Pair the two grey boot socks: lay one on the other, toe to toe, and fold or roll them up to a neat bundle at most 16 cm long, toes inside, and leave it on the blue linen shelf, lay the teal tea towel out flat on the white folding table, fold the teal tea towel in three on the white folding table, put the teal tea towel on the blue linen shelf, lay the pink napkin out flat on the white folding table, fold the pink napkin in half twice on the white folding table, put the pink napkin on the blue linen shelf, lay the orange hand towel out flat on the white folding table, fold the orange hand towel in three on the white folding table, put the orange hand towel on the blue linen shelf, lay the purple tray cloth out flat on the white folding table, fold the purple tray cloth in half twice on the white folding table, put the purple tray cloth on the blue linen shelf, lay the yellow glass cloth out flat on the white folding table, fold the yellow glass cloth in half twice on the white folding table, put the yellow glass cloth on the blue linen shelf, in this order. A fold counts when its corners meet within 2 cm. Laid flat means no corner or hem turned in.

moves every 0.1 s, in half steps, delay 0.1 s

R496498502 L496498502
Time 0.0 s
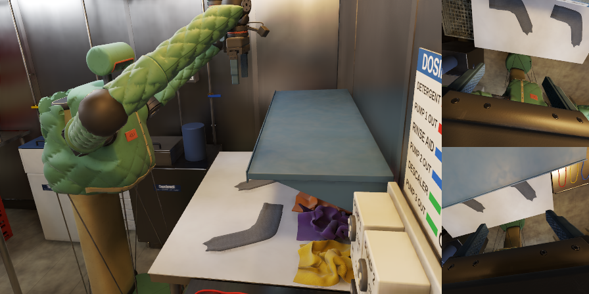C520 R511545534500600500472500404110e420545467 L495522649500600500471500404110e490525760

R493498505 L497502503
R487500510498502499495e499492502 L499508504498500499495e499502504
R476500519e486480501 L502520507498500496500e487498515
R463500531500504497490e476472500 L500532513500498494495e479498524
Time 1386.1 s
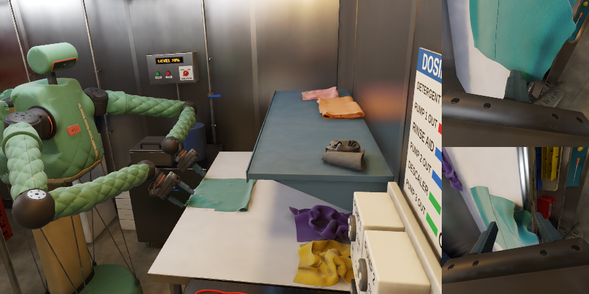C520 R451677591576565492436576506070e347620489 L467676648570569482433572517000e437626784

R475512489500496500500 L497508500
R471512488 L499508502
R474512491500496500500 L497506500
R481510492 L497504500
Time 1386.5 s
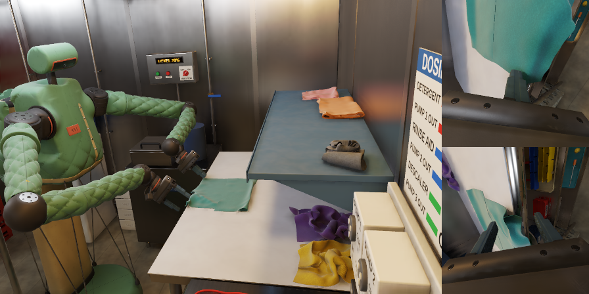C520 R446680589576565494435576505070e342620486 L467678648570569482433572517000e437627783

R491506495 L500502500
R497500500
L499498502
hold
hold
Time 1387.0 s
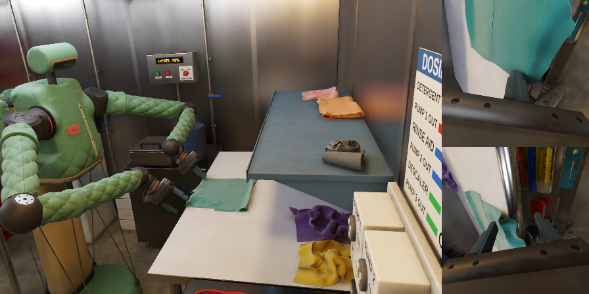C520 R445682588576565495435576504070e339621485 L467679648570569481433572517000e437628783

L497498500
hold
L499500502
L499500502
hold
L497500500
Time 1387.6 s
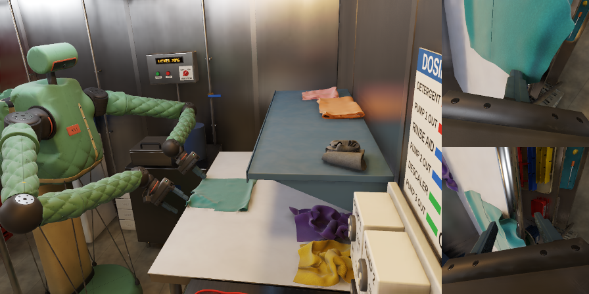C520 R445682588576565495435576504070e339621485 L467679648570569481433572517000e437628783

L500500500
hold
L503498500
L504500498
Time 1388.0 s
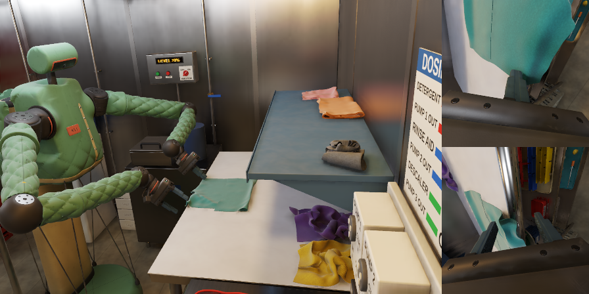C520 R445682588576565495435576504070e339621485 L467680648570569481433572517000e437628783

L506500500
L506500500
L507500498
L507500498
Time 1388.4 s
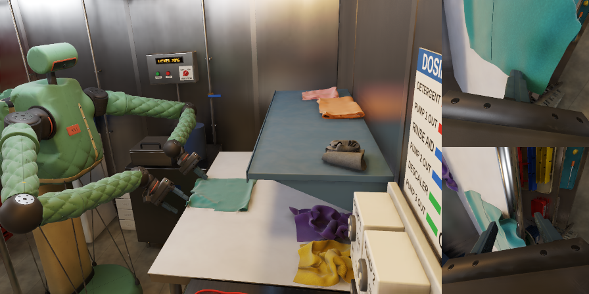C520 R445682588576565495435576504070e339621485 L468680648570569481433572517000e437628783

hold
L502500501
hold
hold
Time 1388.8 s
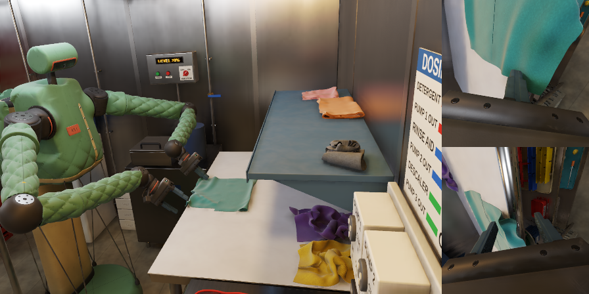C520 R445682588576565495435576504070e339621485 L470680647570569481433572517000e437628783

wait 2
R494494495 L499494502
R489488488500500503500 L497486500
R484482479e483478489 L494474500
R479480472500500503500 L494468500
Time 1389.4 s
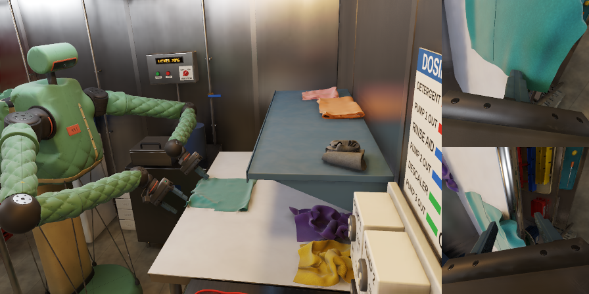C520 R444681586575566495435576504070e338620484 L470679647570569481433572517000e437628783

R475480468500500503500 L496468502
R475480468500500503500 L493472502
R479482469500500503500 L489478501
R481486470499500504500 L483484499500502497514
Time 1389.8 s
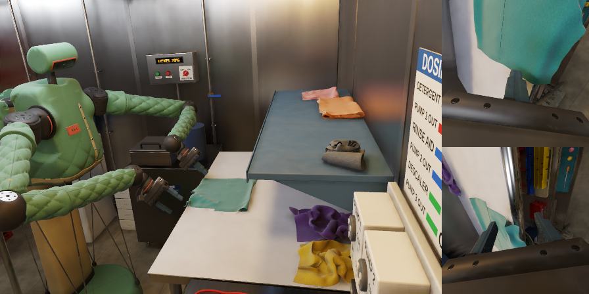C520 R439677580574567495433574504070e330615480 L469673647570569481433572517000e438625783

R478490468499498504500 L475488495500502494508
R475492468500498503500 L468490491498502493513
R475492468500498503500e462480486 L459488489497502492500
R476492469500498503500 L454488487498504490506
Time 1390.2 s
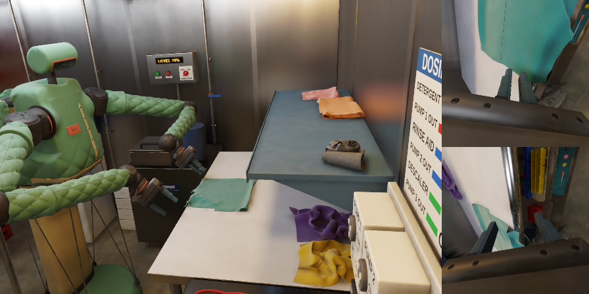C520 R435675572572569496431572504070e320611477 L464671646572567480436574518014e438626782

R476490469500496503500 L449488483496504489500
R476492469500496503500 L447488481496504489512e511516472
R479490469500496503500 L453490478496504489500
R483492470500498503500e470482492 L464492474496504489504
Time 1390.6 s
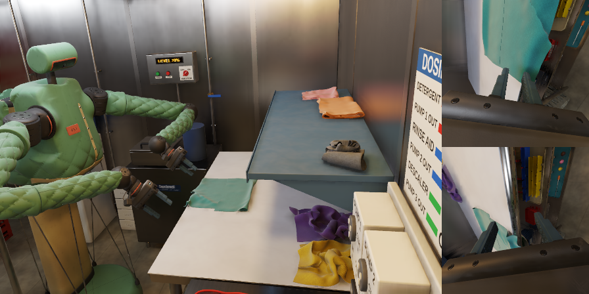C520 R430674565571570498430571502070e310607474 L454668642576561476442580517026e440629778

R485490471500498503500 L471494475496504489500
R486490473500498503500 L475496474498504490500
R486490470499498504500 L480500468498504490500
R488486468 L484502460497504492504
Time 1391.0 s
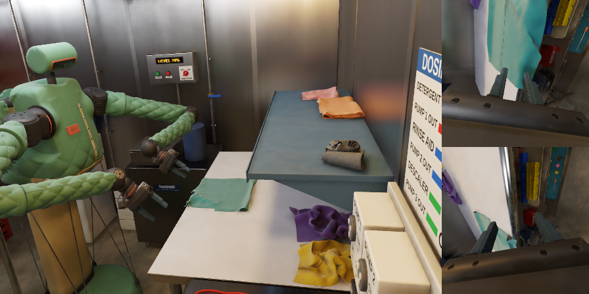C520 R427673558569572499428569501070e302604472 L447667636580554473449584517030e441632771

R492484467500498503500 L484504454497502492500e514520446
R494484466500498503500 L483506449496502489500
R494484464500498503500 L484508445496504489500
R493482465500498503500 L483510443495504490503
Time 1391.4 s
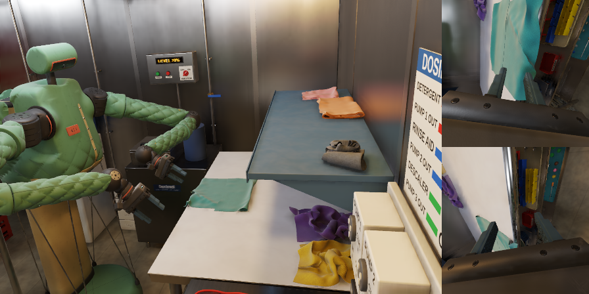C520 R425670550568574500426568500070e294601471 L444669626583547470456588516034e444637759

R493480468 L483508446495502490500e508520436
R495480469500498503500 L483508443495502490500
R498484469499498504500 L486508443495504490500
R499486470e493486499 L486510446497504492500
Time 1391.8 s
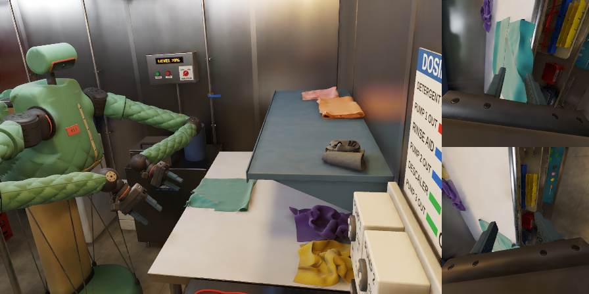C520 R424667543566575501425566499070e287598471 L441671613585540467462592514037e445642745

R498484475499500502500 L488510450497502492500e502512442
R498482475500500503500 L488510453497502492503
R497486479 L488506461498502493500
R497488482 L489506470498502496500
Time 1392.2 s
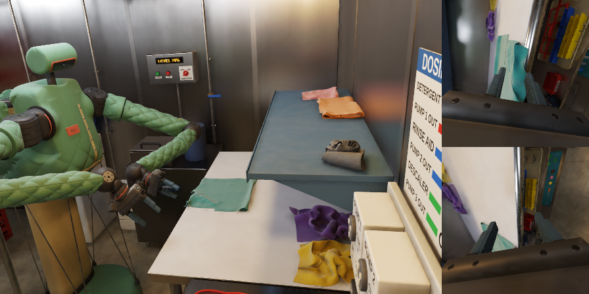C520 R424664536565576501424565499070e283595471 L438674601587534464469594513037e446645733

R499490486 L493502478
R499492492499498502500 L495500488498502499500
R498494499
L499498502
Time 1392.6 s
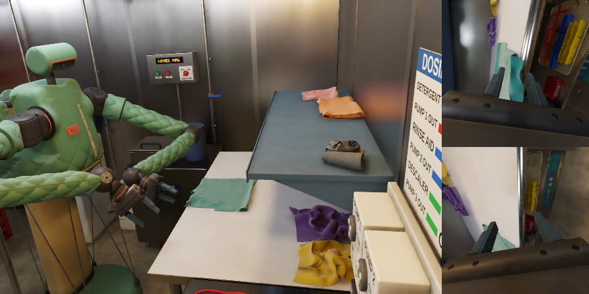C520 R424663532564577502423564498070e281594471 L437675595587532463471595512040e445648728

hold
hold
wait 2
L500498503
R499498504 L502498504
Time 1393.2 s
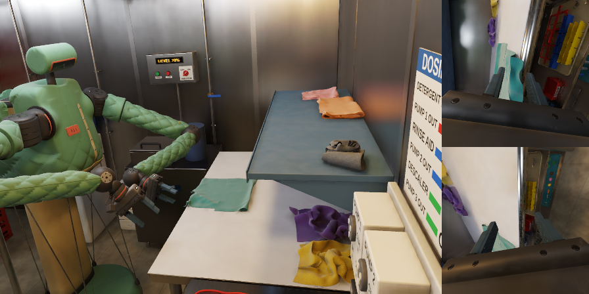C520 R424662532564577502423564498070e281594471 L437675595587532463471595512040e445648728

hold
hold
hold
L499498502500498497504
L497502500498498496500
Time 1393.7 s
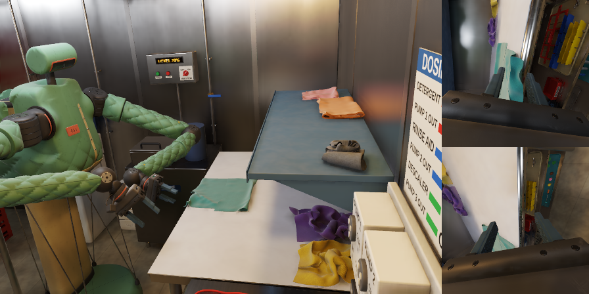C520 R424663532564577502423564498070e281594471 L437675595587531463471595512040e445648728

L498506499498498496503
L501506498498498496500
L504504498498498496500
L504506498498498496500
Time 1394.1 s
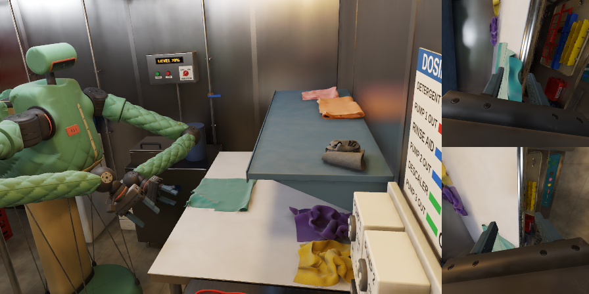C520 R424663532564577502423564498070e281594471 L437677595589528464474596511043e445649727

L503506497498496496500
L503506497498496496500
L503504497498498496500e500500487
L504504498498498496505
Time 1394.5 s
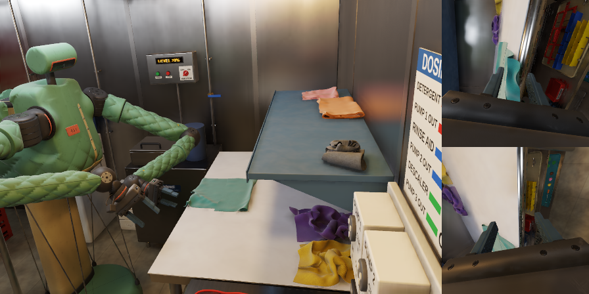C520 R424663532564577502423564498070e281594471 L438679594590525466476597509043e444651725

L507504498498496496503
L507504498498496496500
L507502498498498496500
L508502497498498496500
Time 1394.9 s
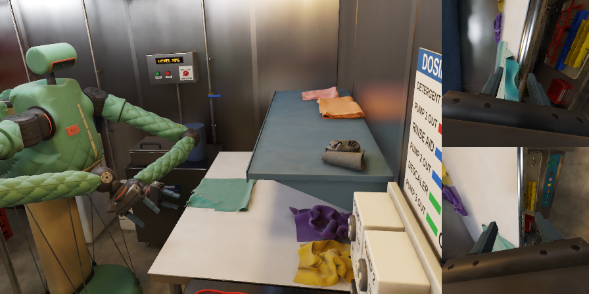C520 R424663532564577502423564498070e281594471 L440680593592522468479598508046e444651723

L508500497
L507498498498498499500
L508496499498498499500
L508496499500498497500
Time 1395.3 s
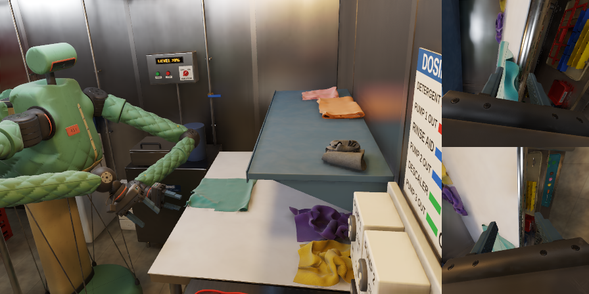C520 R424663532564577502423564498070e281594471 L442681592593520469481598506046e443652722

L508496499500498497500
L508496499498498499500
L511496499498498499500
L511498499
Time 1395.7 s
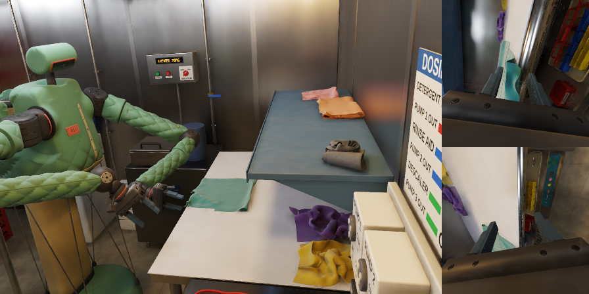C520 R424663532564577502423564498070e281594471 L445681591594519470482598506046e443652721

L510498498498498499500
L508496499e503494490
L510496498500498497500
L511496499
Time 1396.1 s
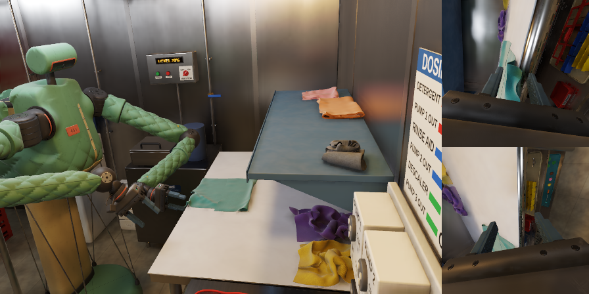C520 R424663532564577502423564498070e281595471 L447681590594518471483598505046e444651721

L507496501
L503494503498500499503
L500490503
L499488504500500497496
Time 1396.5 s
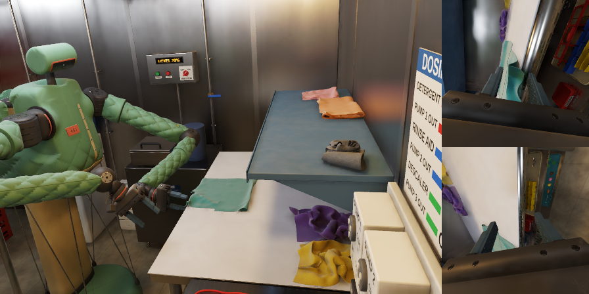C520 R424663532564577502423564498070e281595471 L449680590594516472484599504046e444650720

L497486503
L497488503498500499491
L500488503
L500488503
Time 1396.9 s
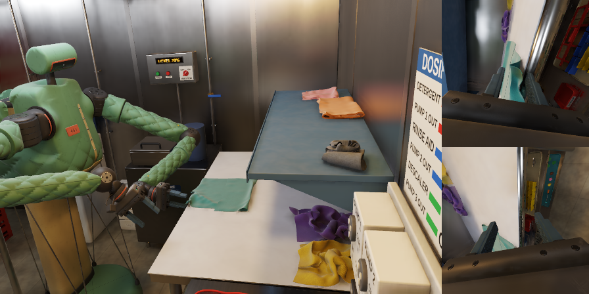C520 R424663532564577502423564498070e281595471 L449678590595515471485599504040e444650720

L500488503500500497500
L497488503500500497496
L497488503
L499488502
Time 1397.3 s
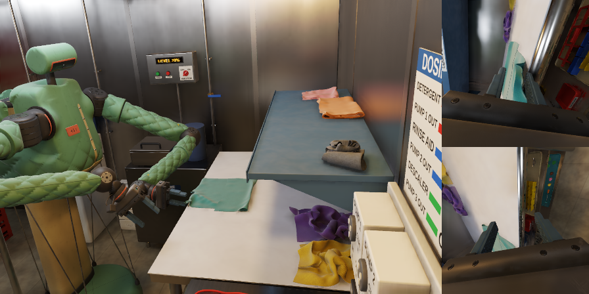C520 R424663532564577502423564498070e281595471 L449676590595514471486599504036e445649721

L502490501
L502492501498500499497
L503494500498500499507
L503494500
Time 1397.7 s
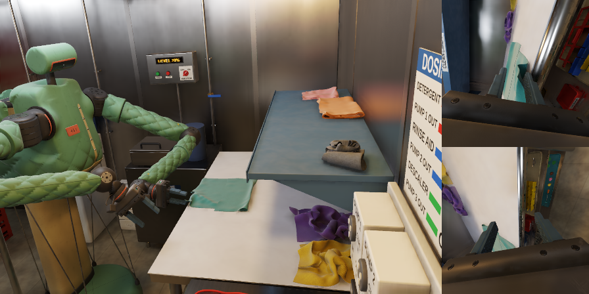C520 R424663532564577502423564498070e281595471 L449675590595514471487599503033e445648721

L503492500
L502494501
hold
L500496503500500500503
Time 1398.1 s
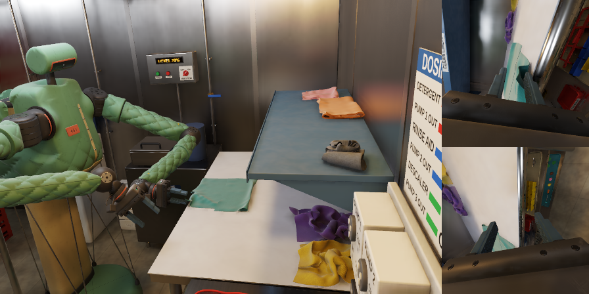C520 R424663532564577502423564498070e281595471 L450674589595514471487599503033e445648720

hold
L499498502500500500496
hold
hold
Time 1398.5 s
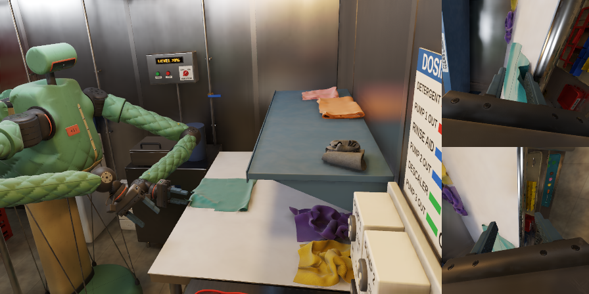C520 R424663532564577502423564498070e281595471 L450674589595514471487599504032e445648720

L497496503
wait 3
L500496503
L503496503
L507496501502500501500
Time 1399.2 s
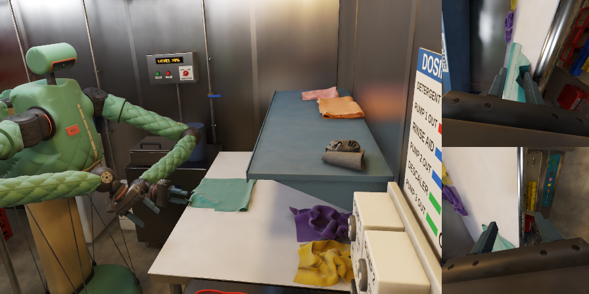C520 R424663532564577502423564498070e281595471 L450674589595514471487599504032e445648720

L508496499e502492494
L508496499500500503500
L510496498
L508496499500502503500
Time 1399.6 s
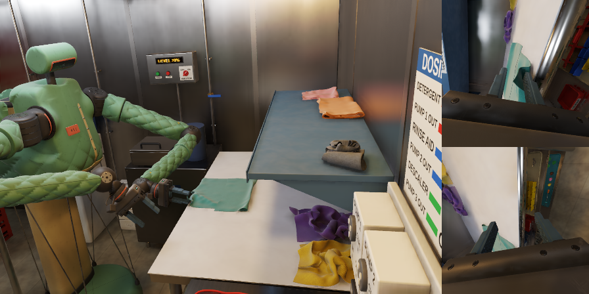C520 R424663532564577502423564498070e281594471 L452674589595515472485599504032e446647720

L508494499
L507496501500500503500
L504498501
L502498501
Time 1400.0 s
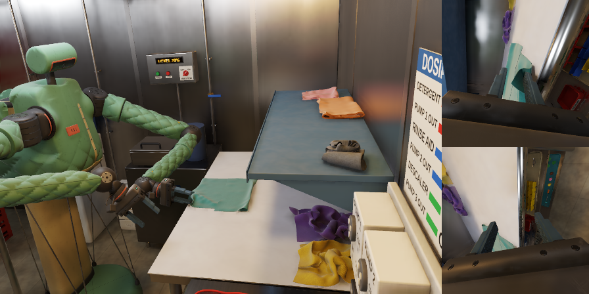C520 R424663532564577502423564498070e281594471 L454674588594517471483598505032e446646721

hold
hold
L496498502
L493500502
L489500504
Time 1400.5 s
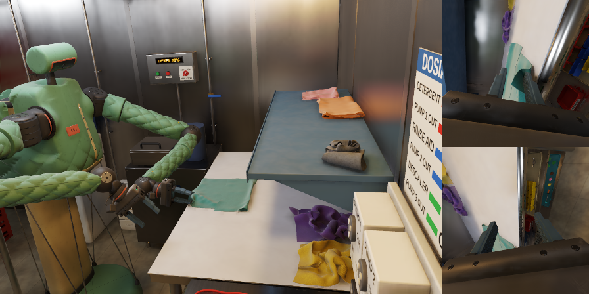C520 R424663532564577502423564498070e281594471 L454674588594517471483598505032e446646721

L486498507
L484498507
L482498509e501500493
L479498509
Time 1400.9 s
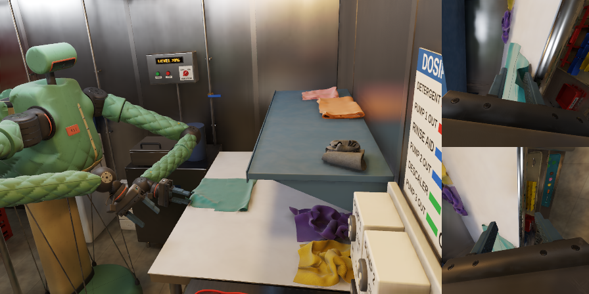C520 R424663532564577502423564498070e281594471 L451674589594517471483598505032e445647721

L482500509
L481502507
L481502507502500501503
L481502507
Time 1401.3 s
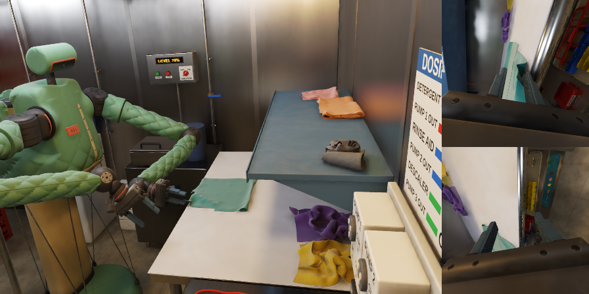C520 R424663532564577502423564498070e281594471 L447675590594518471483598505032e445648721

L481502510500500503507
L478504510502500507500
L478508510502500510508
L482506509504500511500
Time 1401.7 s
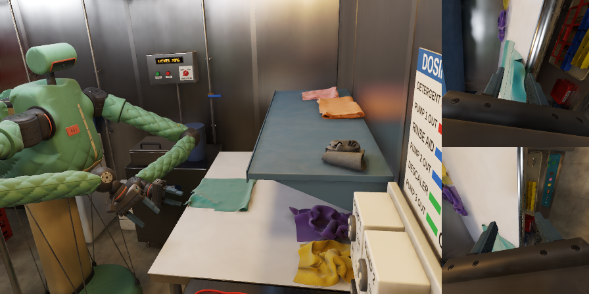C520 R424663532564577502423564498070e281594471 L443676592593522471479598507049e444650721

L488504508504500511512
L493500505504500511500e501498498
L497498503504500514515
L502494501504500514500
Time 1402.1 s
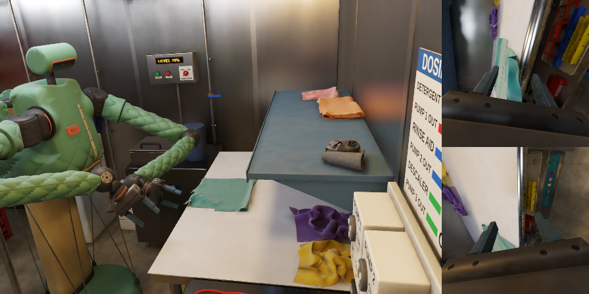C520 R424663532564577502423564498070e281595471 L441678593591531472471595509072e444651722

L503494500504500514516
L503492500504502517500
L503492500506502518512
L503494503506500518500
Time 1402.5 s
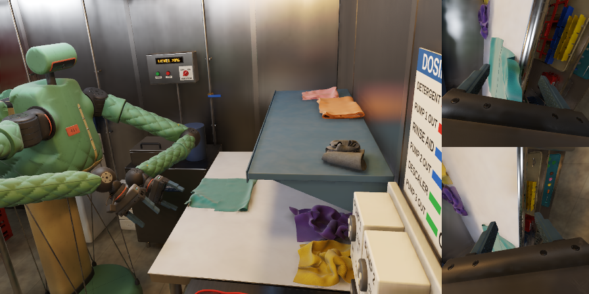C520 R424663532564577502423564498070e281595471 L442677592586542473460591513103e444650723

L504494501504500517505
L507494501505502515500e504490501
L507494501505502515500
L508496499504500517500
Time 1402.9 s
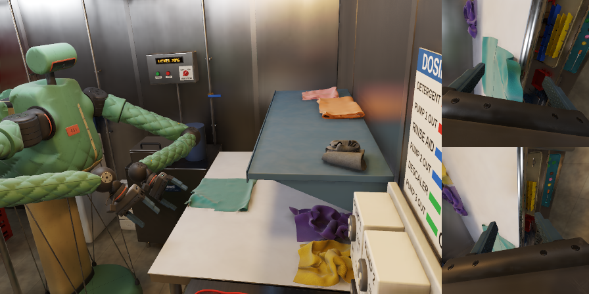C520 R424663532564577502423564498070e281594471 L444676592580554474449584517110e444649724

L510500498506500518500
L515498497506502518500
L521498497506502518500
L524498497506502518500
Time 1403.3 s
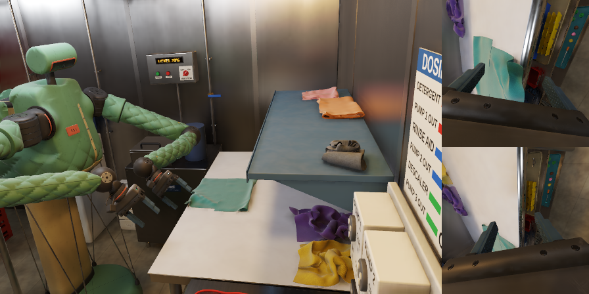C520 R424663532564577502423564498070e281594471 L447676591572565476438576521110e445648724

L521500494504502517500
L521500494504500514500
L518500494504500511500
L515500497502500510500
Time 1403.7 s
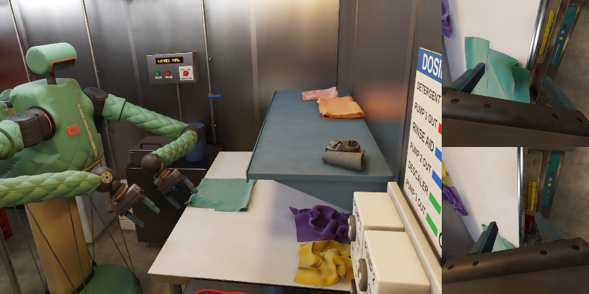C520 R424663532564577502423564498070e281594471 L451677589564574478430567524110e445647724

L510500501502500507500
L504498501
hold
hold
